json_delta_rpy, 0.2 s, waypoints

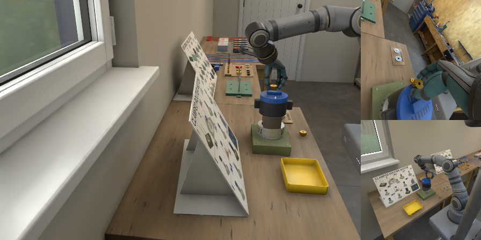R 446 -39 205, 0 0 -100, -77 -63 0, 29, tips 13 19 104, 18 60 105, 4 60 105. Base. Camera 573 1120 575, 16 -90 -40, -99 -17 -1

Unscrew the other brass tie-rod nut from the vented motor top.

{"arm": {"position": {"x": -0.5, "y": -0.3, "z": 0.7}, "rotation": {"roll": 0.0, "pitch": 0.0, "yaw": 0.8}, "grip": 0.26, "thumb": {"thumb_x": 0.0, "thumb_y": 4.0, "thumb_z": 0.0}, "index": {"index_x": 0.0, "index_y": -4.0, "index_z": 0.0}, "middle": {"middle_x": 0.0, "middle_y": -4.5, "middle_z": 0.0}}, "base": {"forward": 0.1, "left": -0.1, "turn_left": 0.0}}
